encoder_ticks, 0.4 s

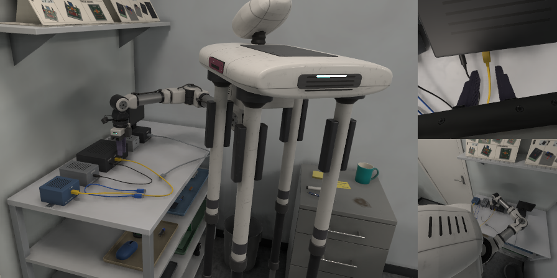R joints -16 93 -90 97 93 -90 50, 470 479 81, 0 1 -100, 89 -45 0, 27. Torso joints 605. Base. Camera -950 537 686, 89 -29 -36, -30 -95 4
1868,3104,1026,3152,3101,1030,2615,27,605,0,0,2048

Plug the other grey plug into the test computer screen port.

1906,3096,1043,3229,3105,1021,2499,30,605,0,0,2048
